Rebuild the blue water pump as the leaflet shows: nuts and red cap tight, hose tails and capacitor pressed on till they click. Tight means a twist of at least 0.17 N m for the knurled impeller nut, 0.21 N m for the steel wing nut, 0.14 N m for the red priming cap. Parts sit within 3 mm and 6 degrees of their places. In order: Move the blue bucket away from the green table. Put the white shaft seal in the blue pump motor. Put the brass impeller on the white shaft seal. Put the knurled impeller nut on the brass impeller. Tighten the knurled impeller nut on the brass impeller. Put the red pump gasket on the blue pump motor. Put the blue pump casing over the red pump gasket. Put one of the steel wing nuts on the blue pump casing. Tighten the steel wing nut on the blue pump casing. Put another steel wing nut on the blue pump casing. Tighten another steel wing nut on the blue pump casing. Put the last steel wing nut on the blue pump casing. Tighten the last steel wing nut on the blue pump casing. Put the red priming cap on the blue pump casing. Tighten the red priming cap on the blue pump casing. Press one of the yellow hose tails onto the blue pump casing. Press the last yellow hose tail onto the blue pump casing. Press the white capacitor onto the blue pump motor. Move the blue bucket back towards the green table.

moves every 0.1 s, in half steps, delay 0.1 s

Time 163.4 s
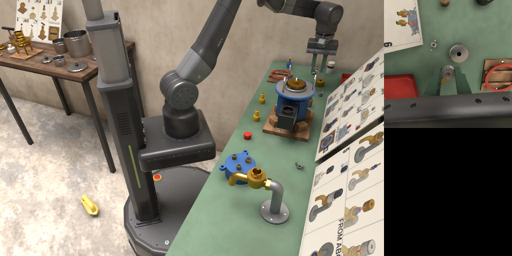C538 R618647531500600500403500525024e534547512

R433438418500428500500
R440442408499428502500
R446444404499430502500
R448446402499430502500
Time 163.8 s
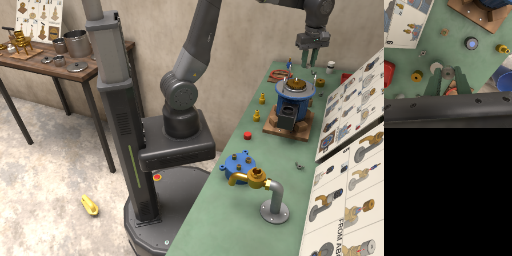C538 R604634513500600500404500472024e518538501

R448446402498428499500
R450448405498428499500
R451450408500430500500
R453456413499440502500
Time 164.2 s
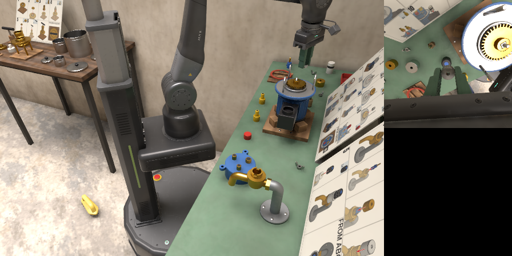C538 R593623493500600500431501428024e504533493

R455466420497452501500
R463484435498468499500
R473502449500484500500
R485514470499494502500
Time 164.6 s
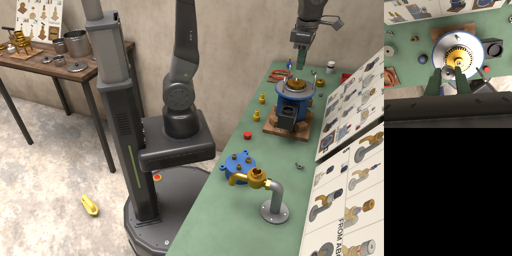C538 R584618478500600500457501410024e496532489

R493520489
R498516499
hold
hold
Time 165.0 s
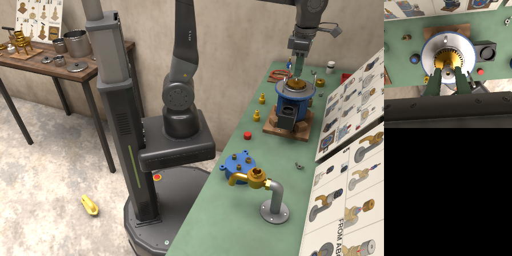C538 R583621475499600500458500409024e497532489

hold
R498504499
R496508499
R498510499
R498510499501502498500
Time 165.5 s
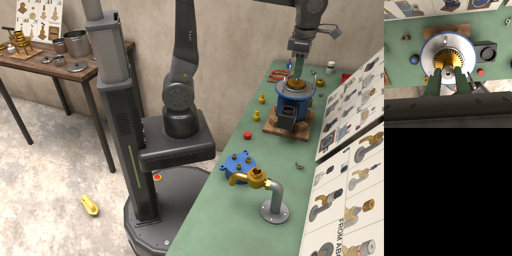C538 R583622475500600500458500409024e497532489

R498508499501514498500
R498506499500530500500
R500504500500536500500
R500504500500536500500
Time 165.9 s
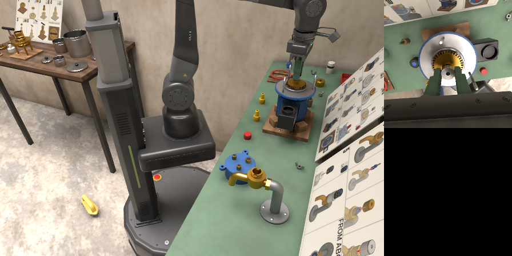C538 R583624475500600500445500417024e498532489

R500502500500536500500
R501502498500542500500
R499502497500566500500
R499502497500592500500
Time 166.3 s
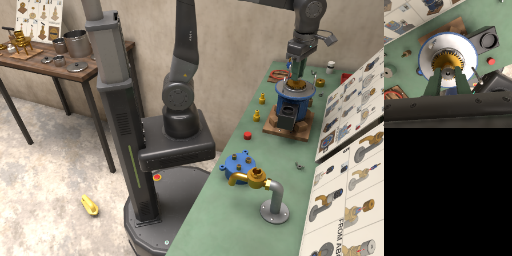C538 R583625475500600500422500438024e498532489

R499502497500606500500
R499502497499608502500
R498502499499608502500
R498502499500608500500
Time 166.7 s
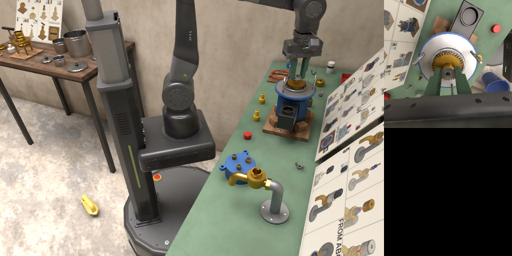C538 R583625475500600500401500511024e498532489

R499502497500608500500
R497502497499608502500
R497502497499608502500
R497502497499608502500
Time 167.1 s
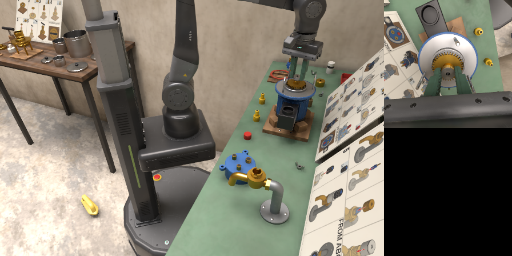C538 R583625475500600500439500579024e498532489

R499502497499608502500
R499502497500608500500
R499502497500608500500
R499502497500608500500
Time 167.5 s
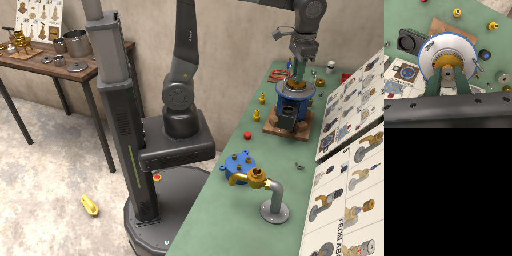C538 R583625475500600500515500599024e498532489

R499502497500608500500
R499502497500608500500
R497500497500608500500
R497500497500608500500
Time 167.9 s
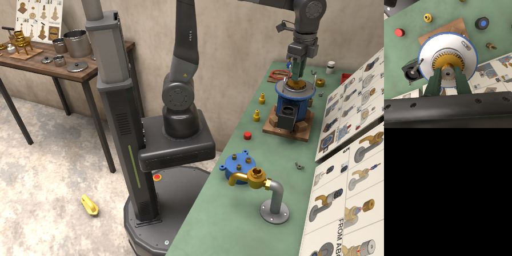C538 R583625475500600500582500558024e498532489

R497500497500608500500
R497502497500608500500
R496502499500608500500
R496500499500608500500
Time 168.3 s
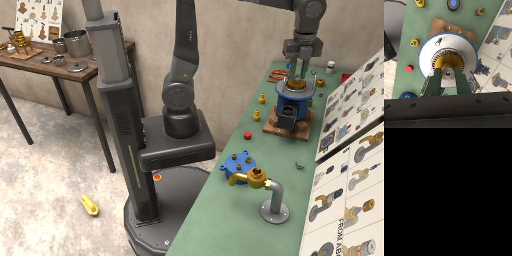C538 R583625475500600500598500481024e498532489

R496500499500608500500
R496500499500608500500
R496500499500608500500
R496500499499602502500
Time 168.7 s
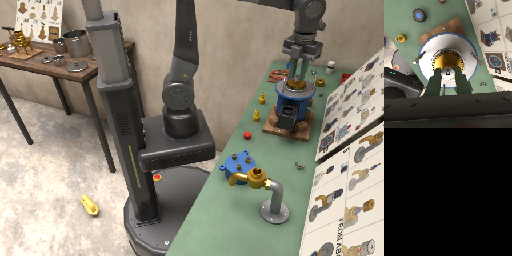C538 R583625475501600500554500416024e498532489

R498500499499564502500
R498500499500522500500
hold
hold
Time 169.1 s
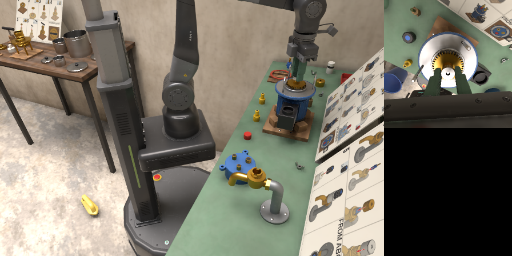C538 R583625475500600500519500402024e498532489

R498500499500488500515
R498498499500468500511
R499498497500432500500
R498498499500398500500
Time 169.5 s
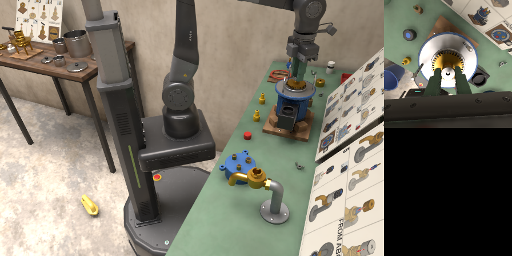C538 R583625475500600500536500407038e498532489

R497500501500384500500
R499500502500380500500
R500500500500380500500
R500498500500380500500
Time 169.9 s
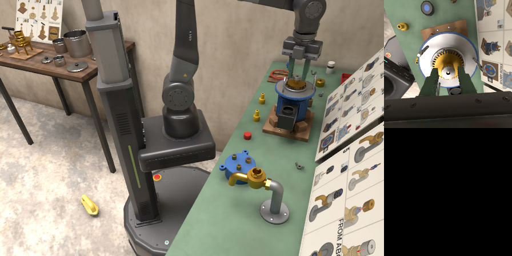C538 R583625475500600500594500467035e498532489

R498498499500380500500
R498500499500380500500
R498500499500380500500
R499500502500380500500
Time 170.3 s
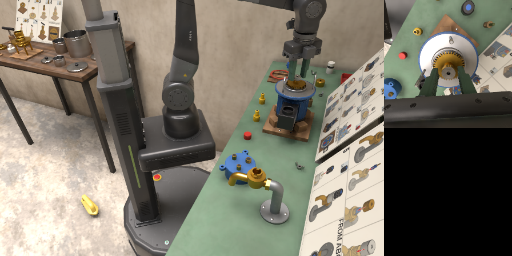C538 R583625474500600500585500553035e498532489

R499498502500380500500
R498498499500380500500
R498498499500380500500
R498500499500380500500
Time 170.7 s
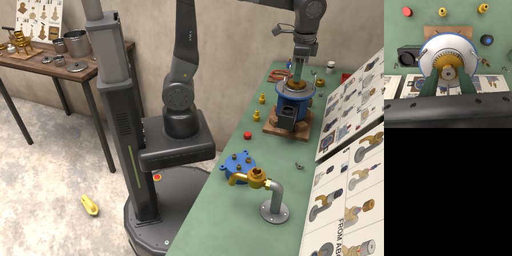C538 R583625474500600500511500599035e498532489

R497500501500380500500
R497500501500382500500
R499500502500382500500
R500500500500380500500
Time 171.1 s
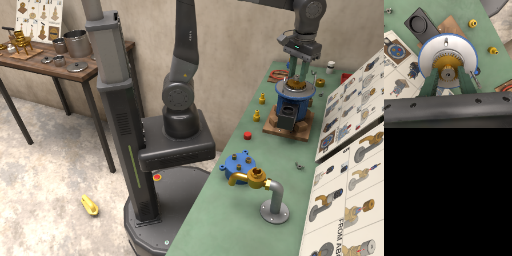C538 R582625475500600500430500571035e498532489

R500500500501380498500
R498498499501380498500
R498498499498380499500
R500498500498380499500
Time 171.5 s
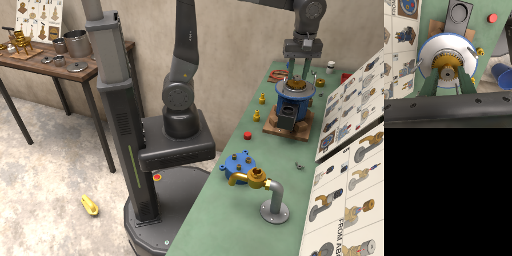C538 R583625475500600500401500489035e498532489

R499500502500380500500
R498500499500380500500
R498500499500380500500
R497500501500392500478
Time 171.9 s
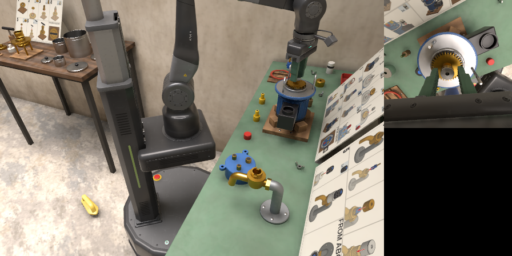C538 R583625474500600500447500415035e498532489

R499500502
R500498500500508500500
R500498500500566500500
R498500499500602500500
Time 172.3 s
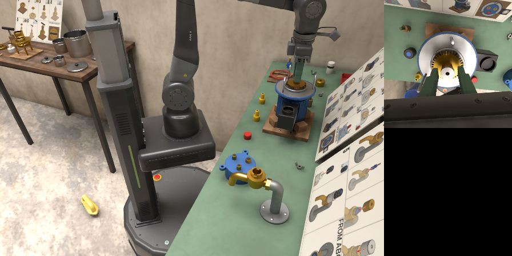C538 R583625475500600500468500405029e498532489

R499500497500618500500
R499500497500620500500
R499500497500620500500
R496500499500620500500
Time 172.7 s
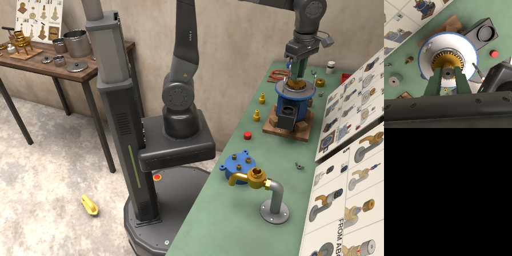C538 R583625475500600500407500463024e498532489

R496500499500620500500
R496500499500620500500
R496500499499620502500
R496500499499620502500
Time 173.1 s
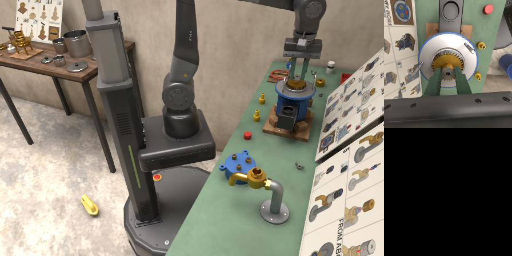C538 R583625475500600501413500549024e498532489

R496500499499622502500
R496500499500622500500
R496498499500620500500
R496498499499620502500
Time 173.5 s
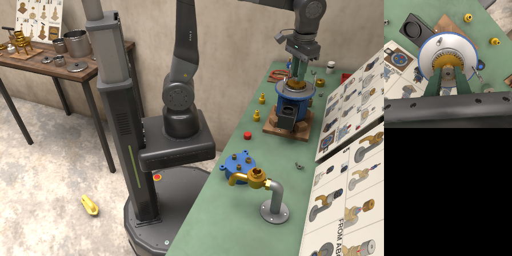C538 R583625475501600500485500599024e498532489

R496500499499620502500
R496500499500620500500
R496500499500620500500
R496500499500620500500
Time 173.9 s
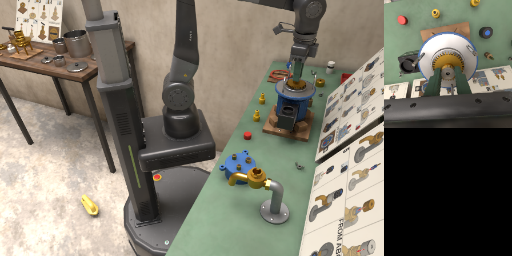C538 R583625475500600500568500574024e498532489

R496500499500620500500
R496500499500620500500
R496500499500620500500
R496500499500620500500
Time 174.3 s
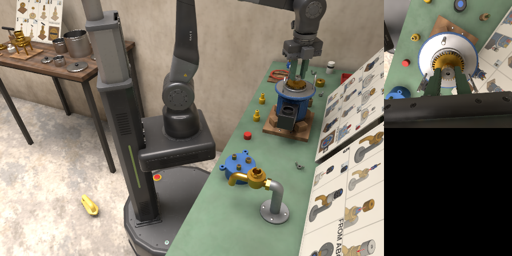C538 R583625475500600500600500493024e498532489

R496500499500620500500
R496500499500620500500
R496500499500620500500
R498500499500612500500
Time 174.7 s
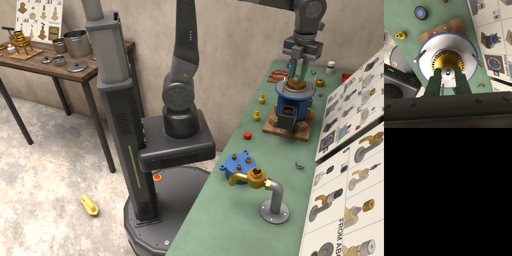C538 R583625475500600500557500418024e498532489

R498500499500572500500
hold
R498500499500504500500
hold
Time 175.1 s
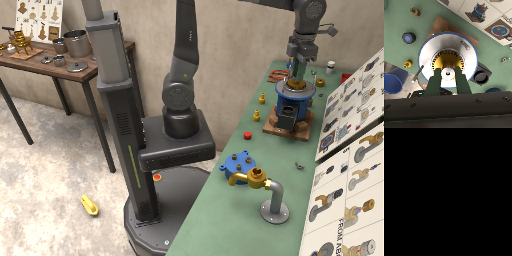C538 R583625475500600500517500402024e498532489

R498500499500498500514
R498500499500484500511
R498500499500466500500
R498500499500430500500
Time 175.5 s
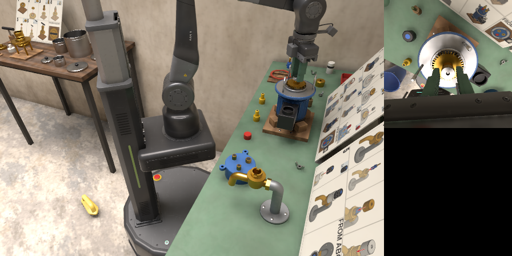C538 R583625475500600500530500404035e498532489

R498498499500398500500
R500498500500384500500
R500498500500380500500
R499500502500380500500
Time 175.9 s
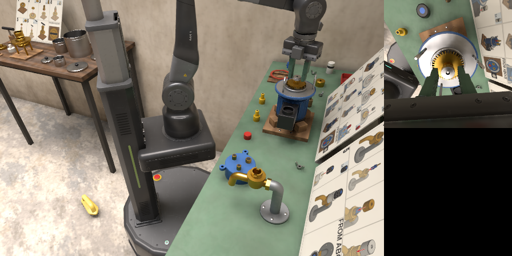C538 R583625475500600500590500456035e498532489

R497500501500380500500
R498500499500380500500
R498498499500380500500
R497498501500380500500
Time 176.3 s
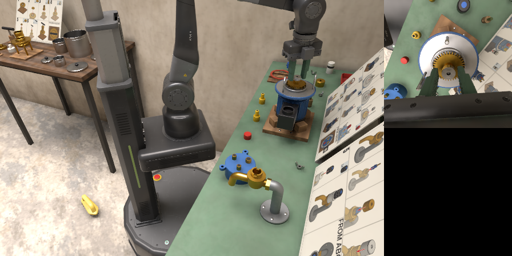C538 R583625475500600500590500543035e498532489

R497500501500380500500
R497500501500380500500
R500500500500380500500
R500498500500380500500
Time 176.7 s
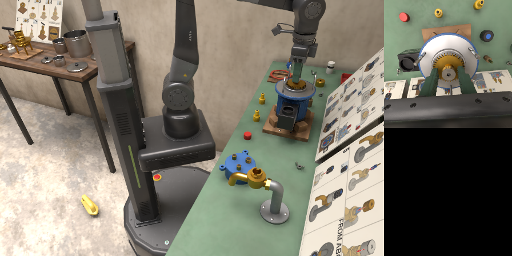C538 R583625475500600500522500598035e498532489

R500500500500382500500
R498500499500382500500
R498500499500380500500
R499498502500380500500
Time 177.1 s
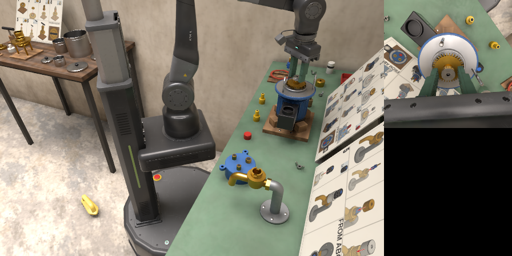C538 R583625475500600501438500578035e498532489

R499498502498380499500
R500500500498380499500
R498500499500380500500
R498500499500380500500
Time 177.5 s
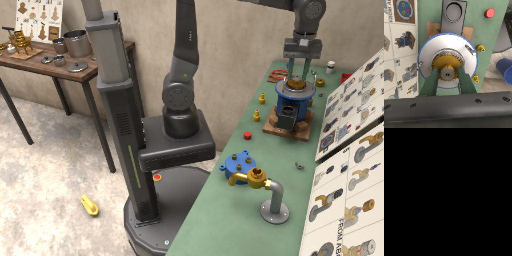C538 R583625475500600500400500500035e498532489

R498498499500380500500
R500498500500380500500
R499498502500380500500
R499500502500380500500
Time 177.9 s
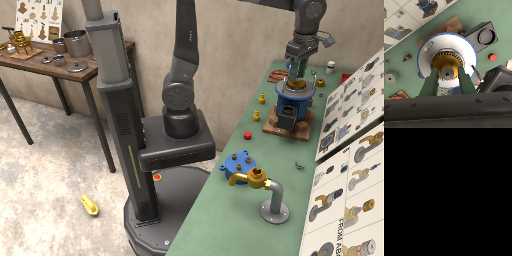C538 R583625475500600500438500422035e498532489

R497500501501390498478
R498500499501444498500
R498498499500510500500
R500498500500566500500
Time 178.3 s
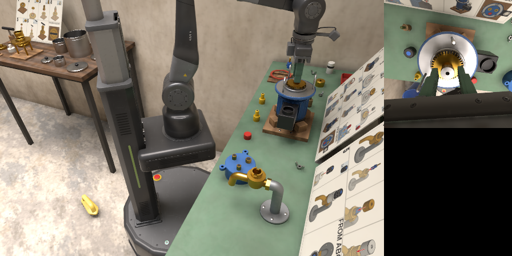C538 R583625475500600500475500403024e498532489

R501498498500602500500
R501498498500618500500
R499498497500622500500
R499498497500620500500
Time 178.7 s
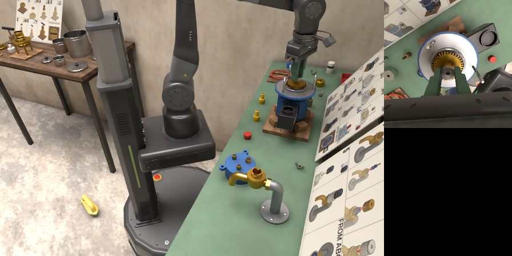C538 R583625475500600500412500452023e498532489

R499500497500620500500
R499498497500622500500
R497498497500622500500
R497498497500622500500
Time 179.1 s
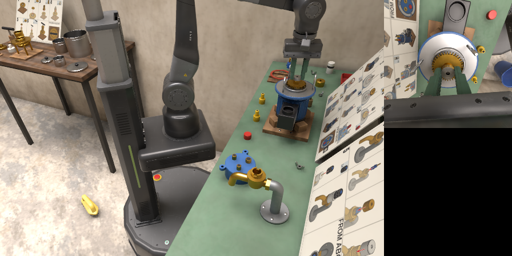C538 R583625475500600500408500539023e498532489

R497498497500622500500
R496498499500620500500
R496498499500620500500
R496498499500622500500
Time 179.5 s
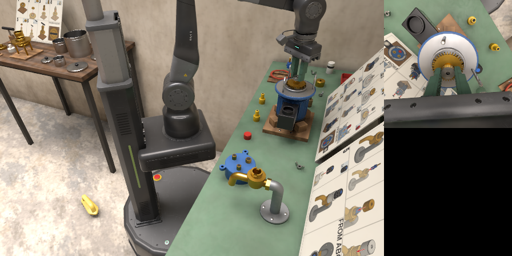C538 R583625475500600500473500596023e498532489

R496498499502622501500
R494498498502620501500
R494500498500620500500
R496500499500622500500
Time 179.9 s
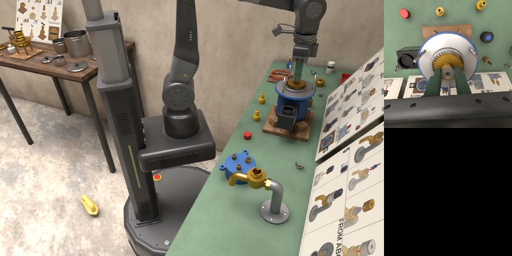C538 R583625475500600500558500581023e498532489

R496500501502622501500
R496498501502620501500
R496498501500620500500
R496498501500622500500
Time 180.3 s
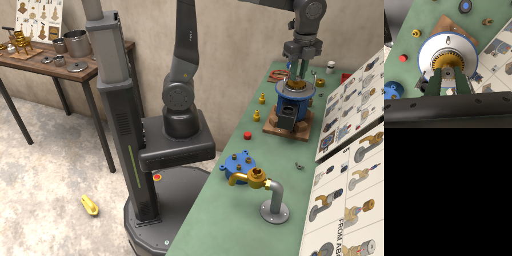C538 R583625475500600500600500505023e498532489

R496498501500622500500
R497500501500620500500
R497500501500620500500
R498500499500620500500
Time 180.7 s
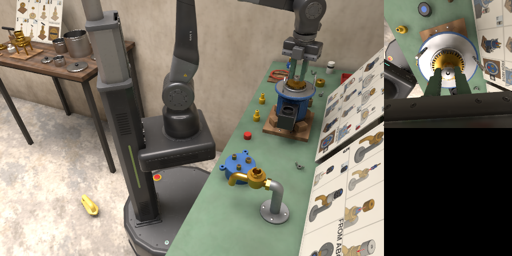C538 R583625475500600500566500425023e498532489

R498500499500612500500
R498500499500570500500
hold
R498500499500504500500
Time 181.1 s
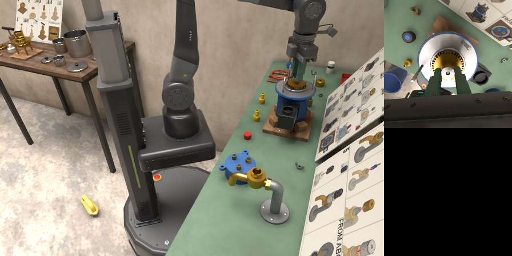C538 R583625475500600500518500402023e498532489

hold
hold
R498500499500484500514
R498500499500464500512
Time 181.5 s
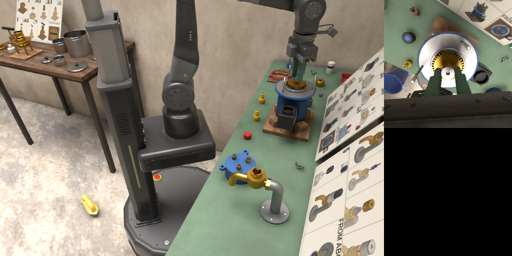C538 R583625475500600500522500402023e498532489

R498500499500430500500
R498500499500398500500
R500498500500384500500
R500498500500380500500
